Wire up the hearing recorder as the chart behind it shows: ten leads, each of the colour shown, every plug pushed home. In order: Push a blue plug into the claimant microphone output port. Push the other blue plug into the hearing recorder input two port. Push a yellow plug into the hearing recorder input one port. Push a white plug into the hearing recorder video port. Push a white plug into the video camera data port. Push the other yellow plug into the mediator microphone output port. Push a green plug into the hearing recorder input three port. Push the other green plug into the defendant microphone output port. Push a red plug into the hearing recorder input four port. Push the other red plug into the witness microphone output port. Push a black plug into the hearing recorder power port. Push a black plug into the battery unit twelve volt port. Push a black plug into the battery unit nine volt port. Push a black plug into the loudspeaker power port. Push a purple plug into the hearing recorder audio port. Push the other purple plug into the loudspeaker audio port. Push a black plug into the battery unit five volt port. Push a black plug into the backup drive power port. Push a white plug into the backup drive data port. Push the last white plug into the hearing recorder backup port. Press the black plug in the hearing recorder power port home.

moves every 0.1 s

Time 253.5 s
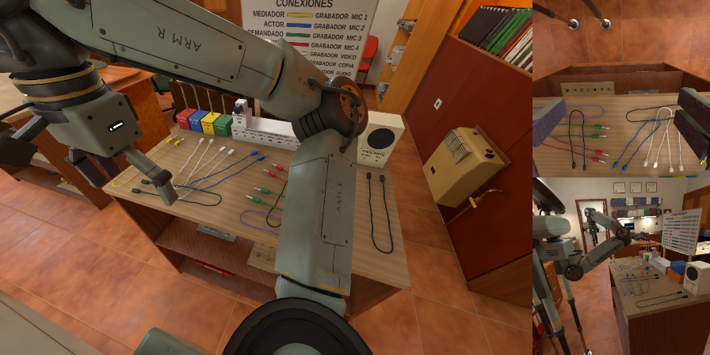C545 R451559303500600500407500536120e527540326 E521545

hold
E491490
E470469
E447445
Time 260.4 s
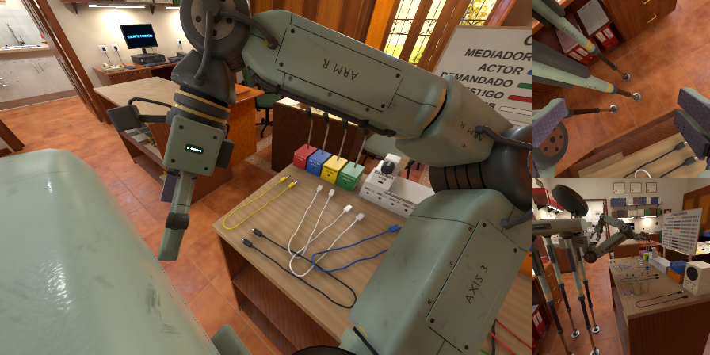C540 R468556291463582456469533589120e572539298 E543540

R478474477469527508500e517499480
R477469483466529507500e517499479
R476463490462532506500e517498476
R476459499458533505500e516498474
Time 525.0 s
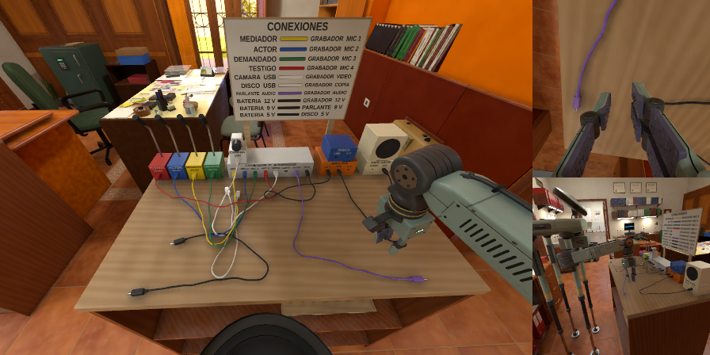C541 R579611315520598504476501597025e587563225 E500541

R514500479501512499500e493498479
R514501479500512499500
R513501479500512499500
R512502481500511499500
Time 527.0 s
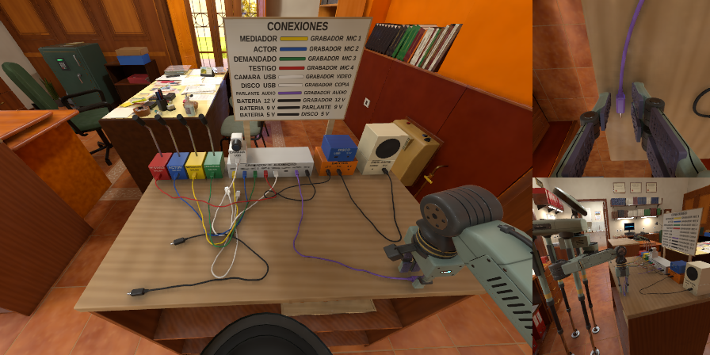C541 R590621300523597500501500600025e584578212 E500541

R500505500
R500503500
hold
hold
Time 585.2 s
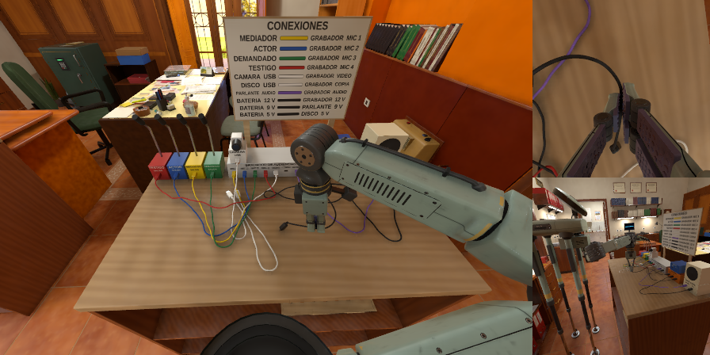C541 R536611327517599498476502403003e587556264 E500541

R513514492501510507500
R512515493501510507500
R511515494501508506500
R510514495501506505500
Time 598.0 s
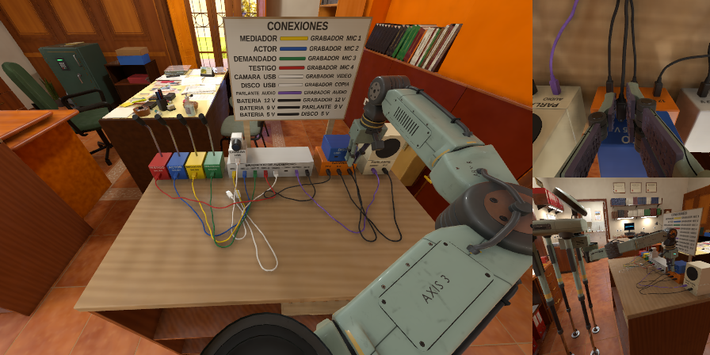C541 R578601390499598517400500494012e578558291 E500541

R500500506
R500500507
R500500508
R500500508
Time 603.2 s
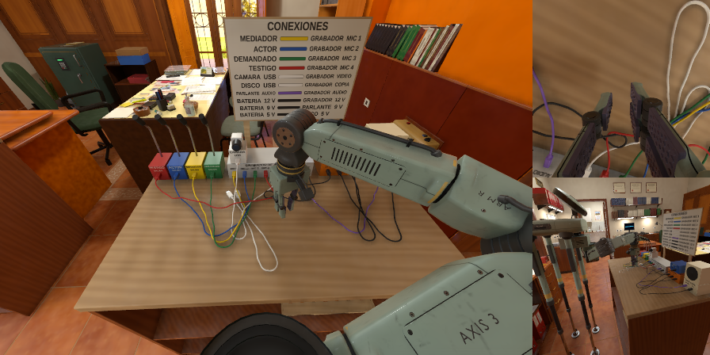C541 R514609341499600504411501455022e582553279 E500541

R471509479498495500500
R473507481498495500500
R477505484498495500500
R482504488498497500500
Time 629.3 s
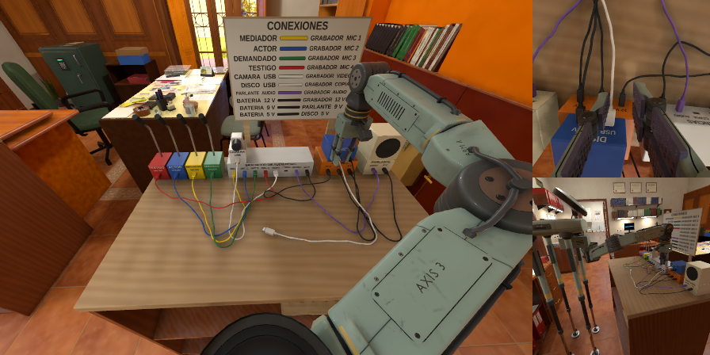C541 R563595383499600504401500483028e574550293 E500541

R479506479500489501500
R477508479500488501500
R477508479500487501500
R477507479501487501500e508501484
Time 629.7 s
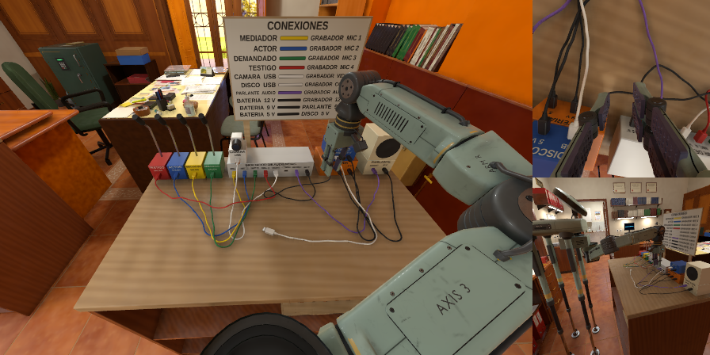C541 R554598374498600505406499466028e578550285 E500541

R478507479501488501500
R477507479500488501500
R477507479500488501500
R477507479500488501500e506503489
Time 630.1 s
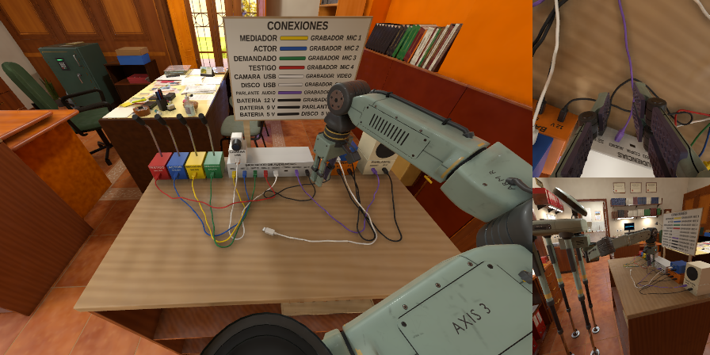C541 R544601365496600506413499450028e581551279 E500541

R477507479500488501500
R476506480500487501500
R477507480500488502500
R476507479501488502500e504504492
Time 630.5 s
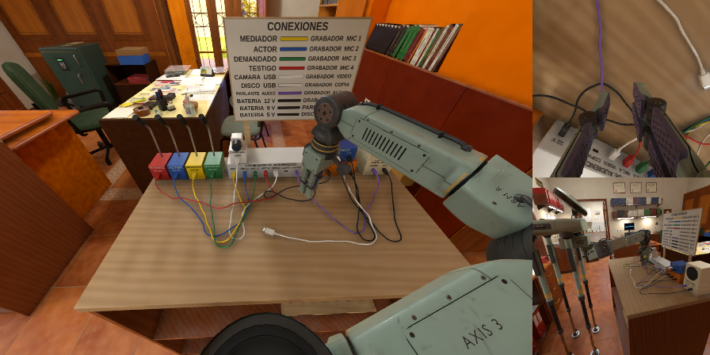C541 R534604356494600506424499435028e583554276 E500541

R477507480501488501500
R477507479500488501500
R478508478500488501500
R478508478500487501500
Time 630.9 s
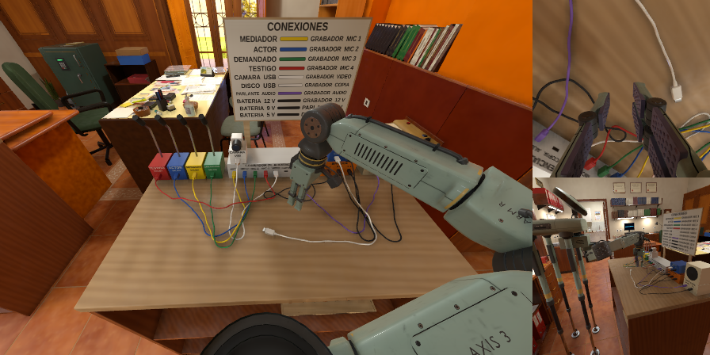C541 R525607347492600506436499423028e585556273 E500541

R478507479500487501500e502504497
R478507480500488501500
R478508479501488501500
R478507480501488501500
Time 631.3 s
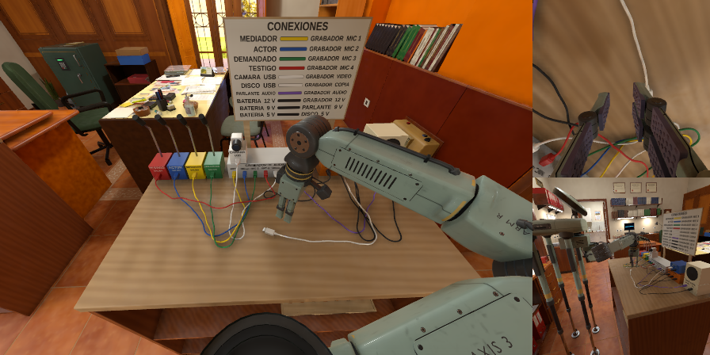C541 R516610338490599505451500413028e586558272 E500541

R479507481500489501500
R482505485500491501500e499501503
R485504488500492501500
R490502492500494500500
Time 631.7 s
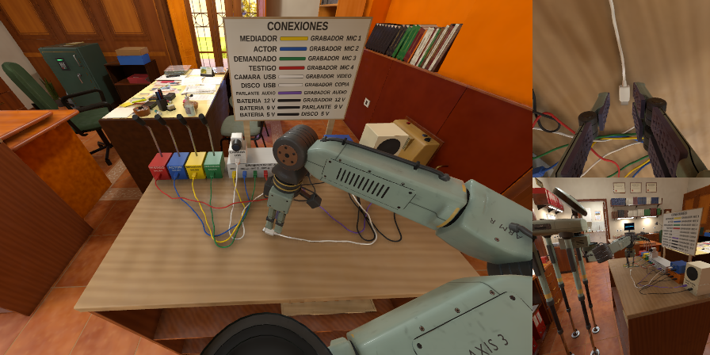C541 R508612332489599504463500407028e586559273 E500541

R494501495500497500500
R497501497
hold
hold
hold
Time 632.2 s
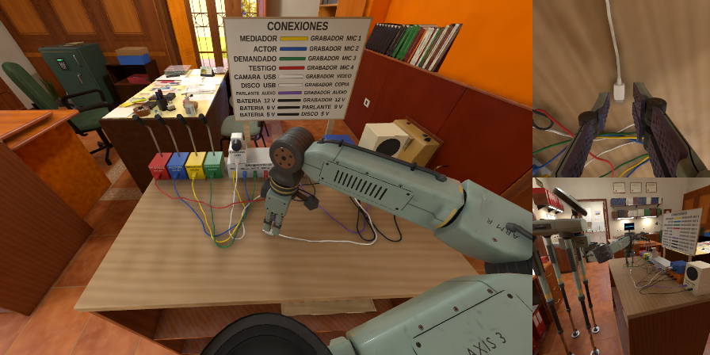C541 R507613331489599504464500407028e586559274 E500541

R500501501
R500504501
R500508501
R500511501
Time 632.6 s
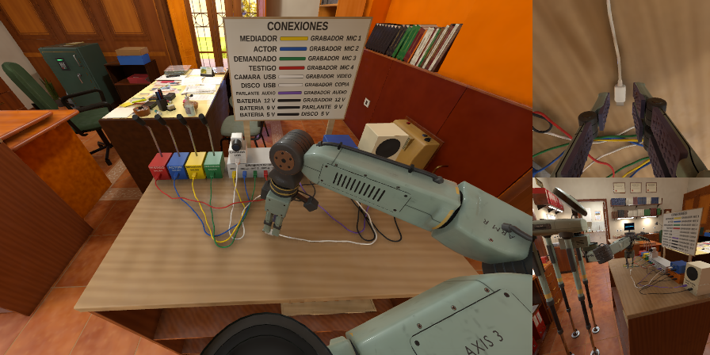C541 R507615332489599504464500407028e586560274 E500541

R500515501
R501517501
R501516501
R500513501
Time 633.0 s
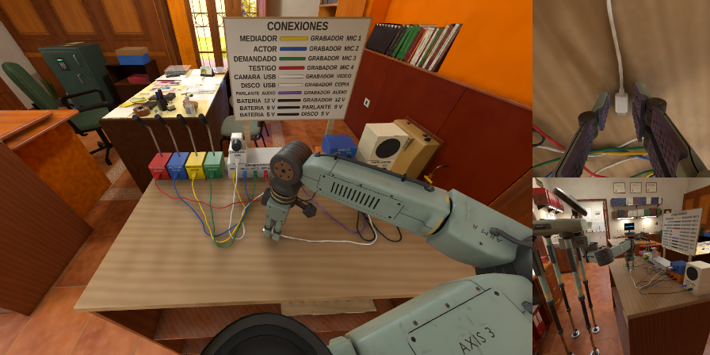C541 R508621332489599504464500407028e586563275 E500541

R500509500e501502499
R500506500
hold
hold
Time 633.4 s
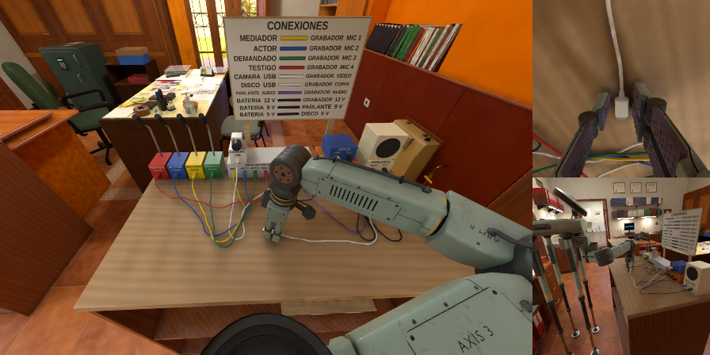C541 R508623332489599504464500407028e586564275 E500541

R500501500500500501481
hold
hold
hold
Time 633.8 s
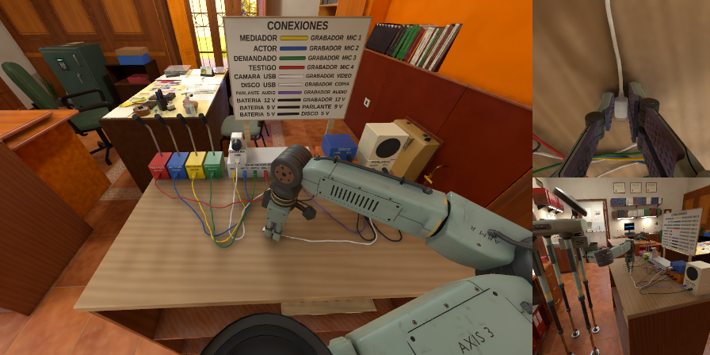C541 R508623332488599504464499407017e587564275 E500541

hold
hold
hold
hold
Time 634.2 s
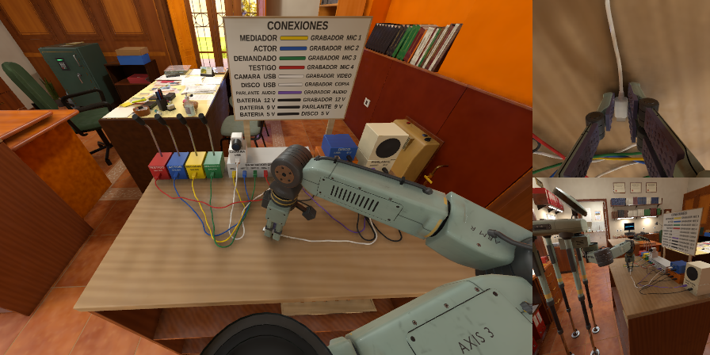C541 R508623332488599504464499407016e587564275 E500541

hold
hold
R500497501
R500493502
R500487504
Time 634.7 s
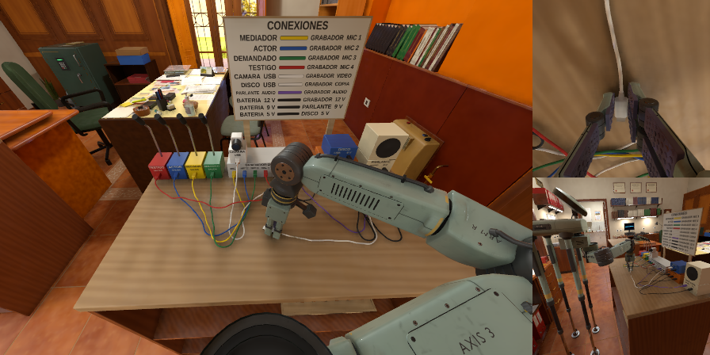C541 R508621333488599504464500407016e586564275 E500541

R500482506500501500500
R501479510500503500500e496486505
R502478514500506500500
R503484515500509500500
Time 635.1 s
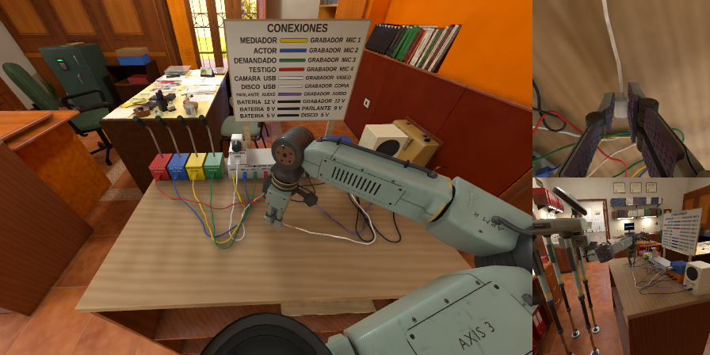C541 R508614338488599505458499409016e585560277 E500541

R505492515500512500500
R506495515500513499500
R507497516501514499500
R506498516501514500500
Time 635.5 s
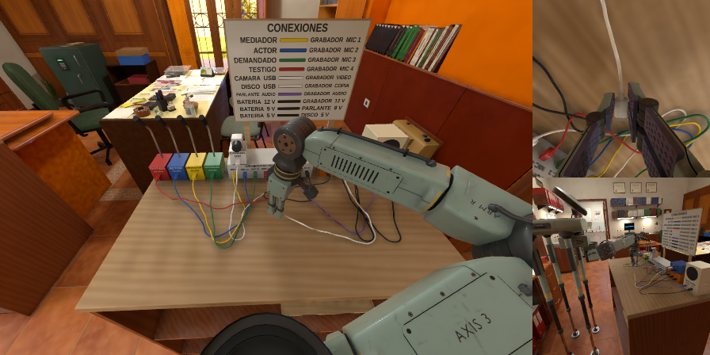C541 R511612344490599507442500419016e584557279 E500541

R506498516500514500500e496493502
R507498515500514500500
R507498515500514500500
R507497515501513500500
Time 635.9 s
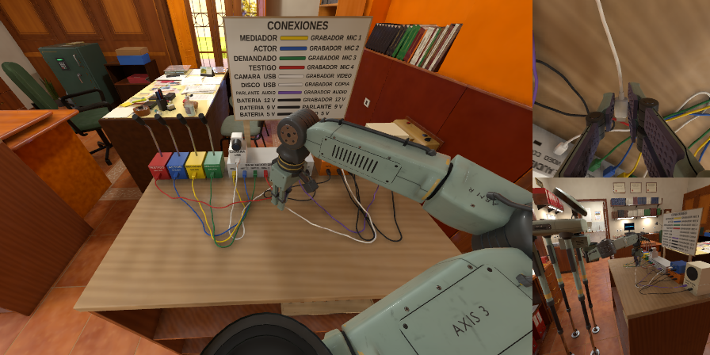C541 R513610350491599509427500432016e582554280 E500541

R506498515501513500500e496491504
R506498515500514500500
R506499515500514500500e497502509
R506499515500513500500e499512511
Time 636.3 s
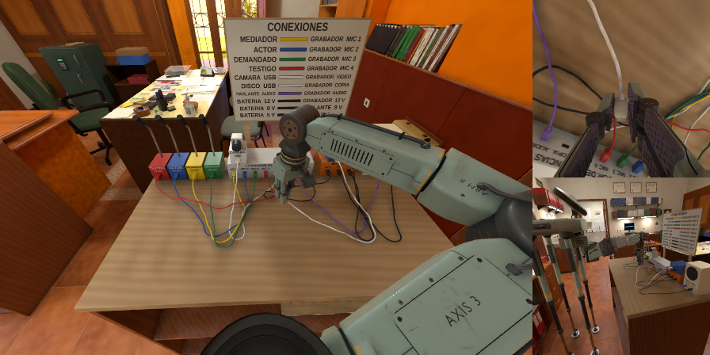C541 R516610357493599510415500448016e580552283 E500541

R506499516501514500500
R506499517501513500500
R506501518500513500500
R505503520500512500500
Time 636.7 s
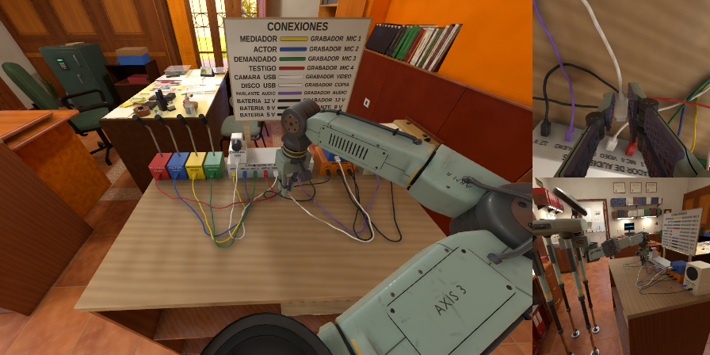C541 R518610364495599511406499465016e579554287 E500541

R504505521500512500500
R503506522501512500500
R502507523501511500500
R503507523501510500500
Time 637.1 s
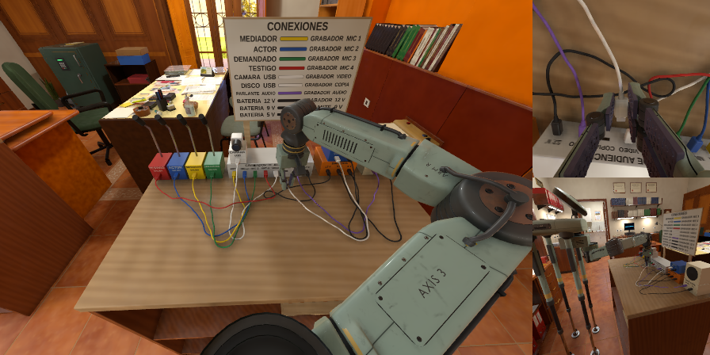C541 R520612373497599512402499481016e576555293 E500541

R504507521500510500500e492500513
R504506519500508500500
R503505517500507500500
R502506516501505500500
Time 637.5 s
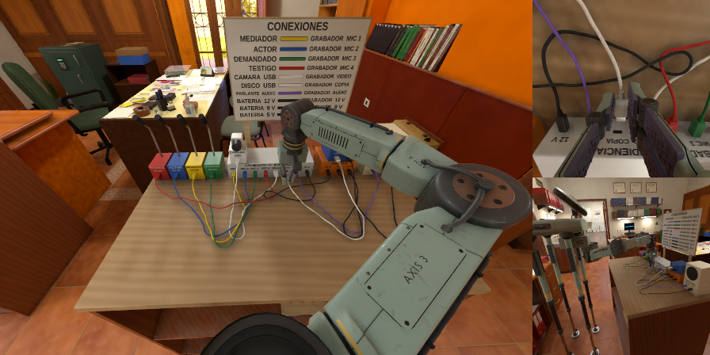C541 R521615381498599512400499492016e573556298 E500541

R501506515501503500500
R500505512
R500504510500501500500
R500503507
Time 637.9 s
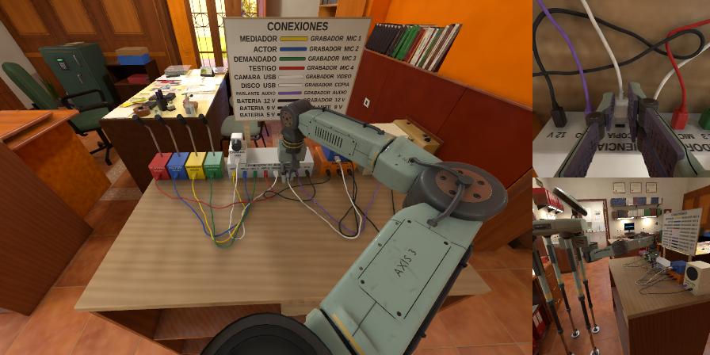C541 R521617386498599512400499494016e571558302 E500541

R500501505
hold
hold
R500500500
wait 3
R500499501
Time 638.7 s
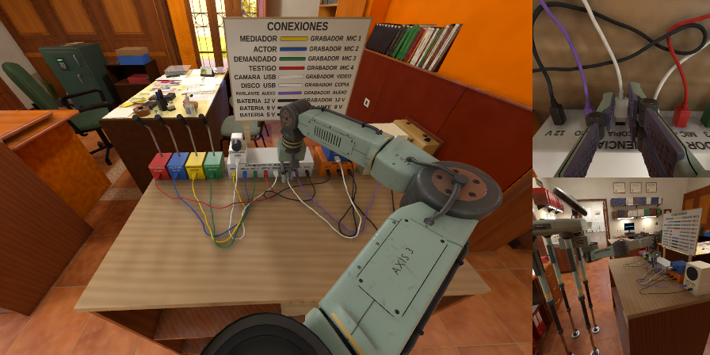C541 R521617387498599513400499494016e570558303 E500541

R500499502
R500499502499501500500
R500499501
R501499501
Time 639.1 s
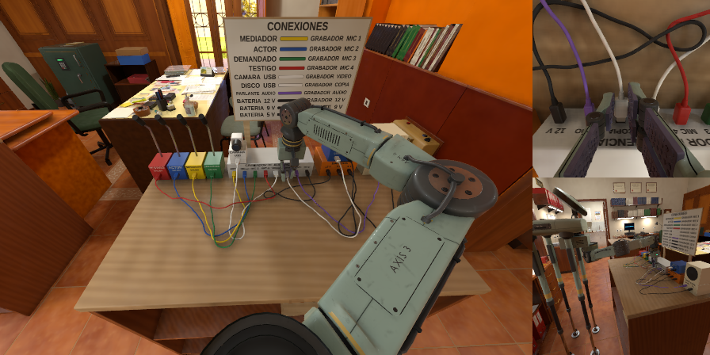C541 R521616388499599512400499495016e570558304 E500541

hold
hold
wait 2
R500501500e499496499
hold
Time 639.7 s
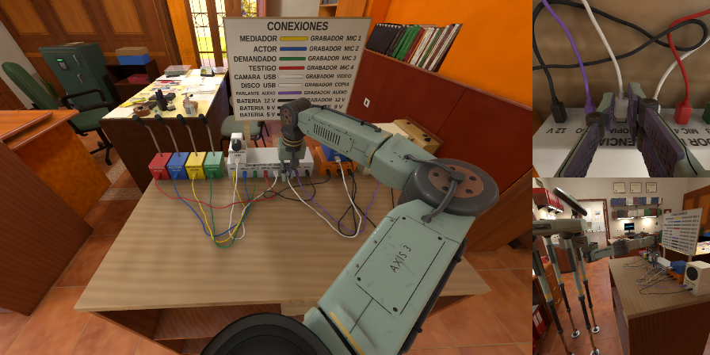C541 R521616388499599512400499495016e569557303 E500541

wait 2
R499500501
hold
R499500502
R500500502501499500500
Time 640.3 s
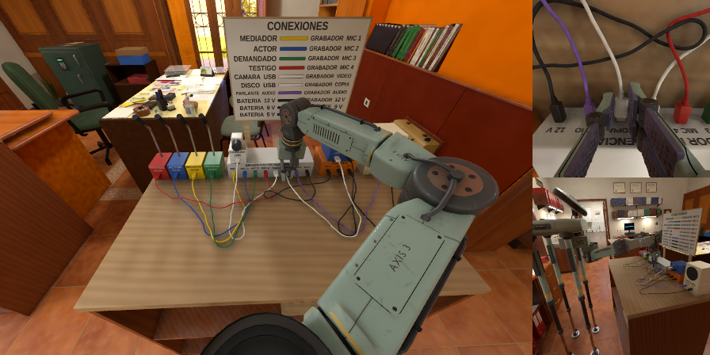C541 R521616388499599512400499495016e569557304 E500541

R500500503
hold
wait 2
R499500502
R499500503
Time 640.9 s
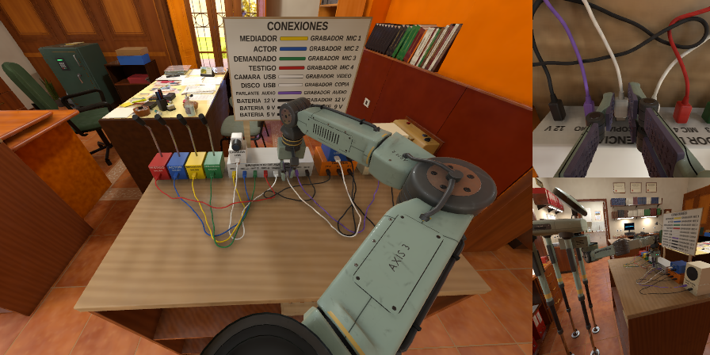C541 R521616389499599512400499494016e569557304 E500541

R499500505
R499500506
R499500507
R499500508501500500500
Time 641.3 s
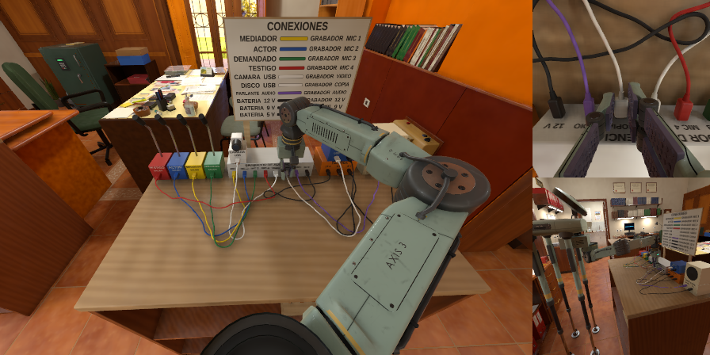C541 R521616390499599512400499494016e568557305 E500541

R500501507
R500501506
hold
hold
R500501506502501500500
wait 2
R500501505
hold
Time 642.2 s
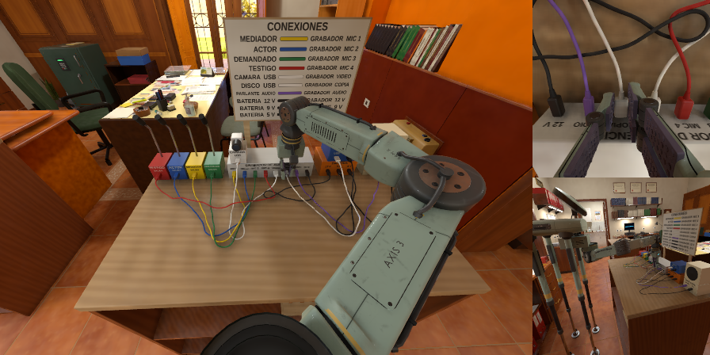C541 R521616391499599511400500495016e568558306 E500541

R500501503
R500501501
R500501500
R500500499
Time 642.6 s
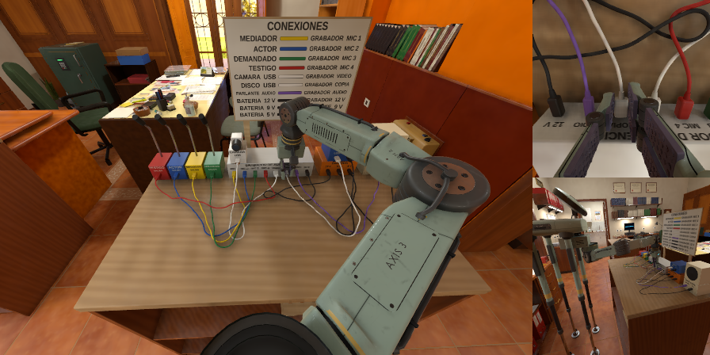C541 R521616390499599512400500495016e568557305 E500541

hold
hold
R500500499500500500514
R500500499500500500511
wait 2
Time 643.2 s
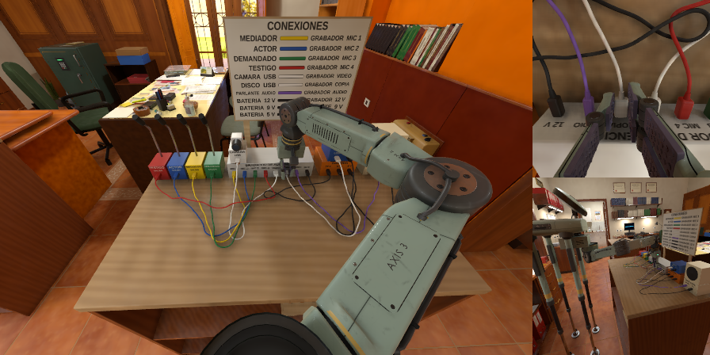C541 R521616390499599513400499495016e569557305 E500541

hold
R500500500
hold
hold
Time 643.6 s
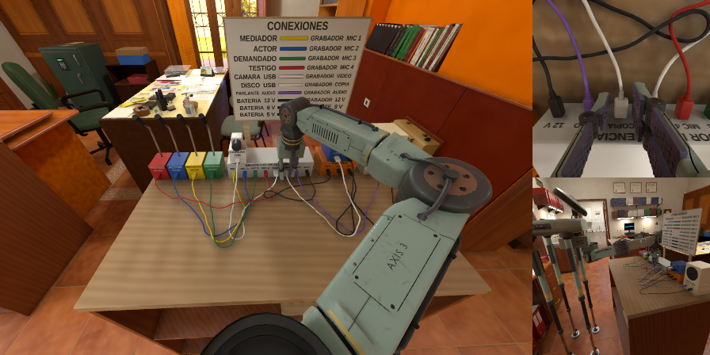C541 R521616390499599513400499495027e568558305 E500541

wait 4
R500498499
R500496498
R500491497
R500485495
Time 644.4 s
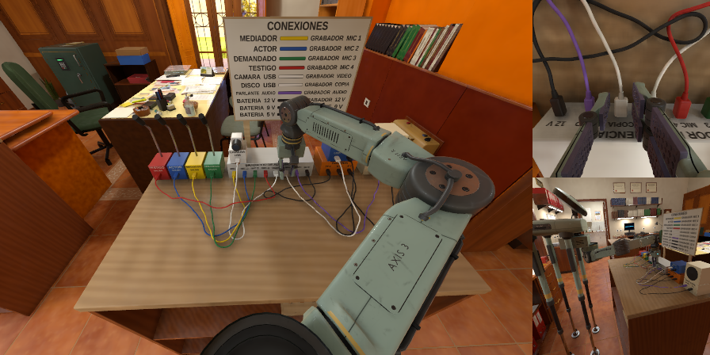C541 R521615389499599513400500495027e569557304 E500541

R499478491e500486493
R498473486
R497472481e505490489
R496476477500500500500e509500488
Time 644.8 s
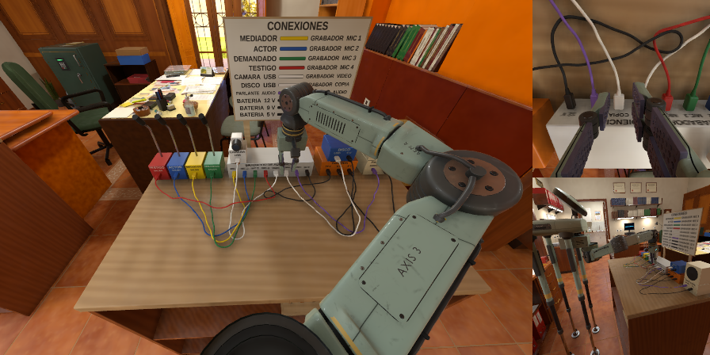C541 R520604384499599513400500495027e570552300 E500541

R497483481
R498492490500500500500
R500498497
hold
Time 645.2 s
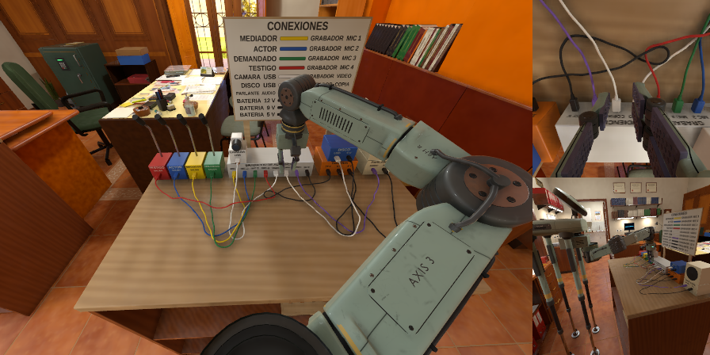C541 R519600379499599514400500495027e572552297 E500541

hold
R496494487501500500540
R493489474501500500540
R492486468502500500540
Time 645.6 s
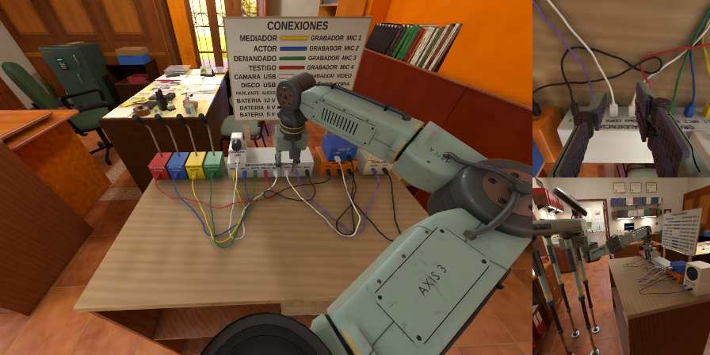C541 R518597372499599515400500495040e574551294 E500541

R492486469502500500540
R492487470501501500540e509503486
R492487470501501500540e509508489
R492488470501500500540
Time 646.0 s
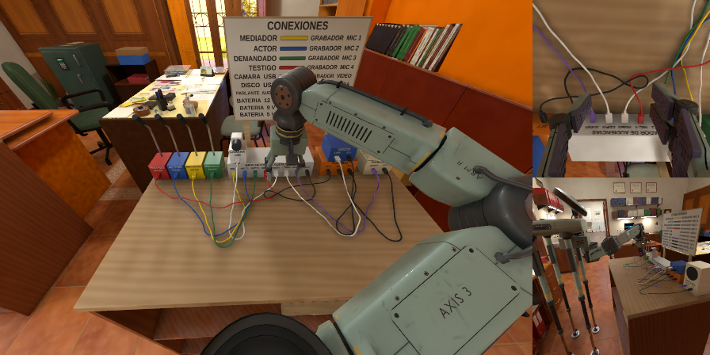C541 R514591359499598518400500496076e577551287 E500541

R491487469501500500540
R491486469501501500540
R492487471
R493489475501500501500e503493486
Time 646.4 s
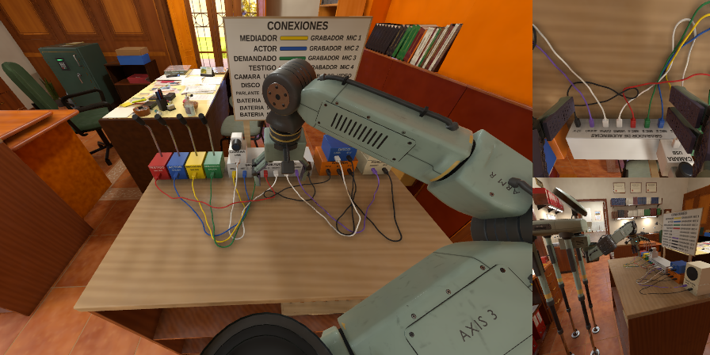C541 R511586347500598520400501496111e580549281 E500541

R494492479
R496494485500500500500
R497496491
R498498496
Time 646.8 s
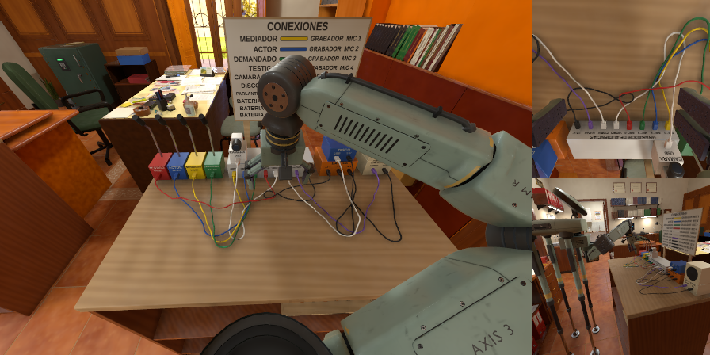C541 R509584341499598521400500496120e580547277 E500541

hold
hold
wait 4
R500500500500499500460
R500500500500499500460
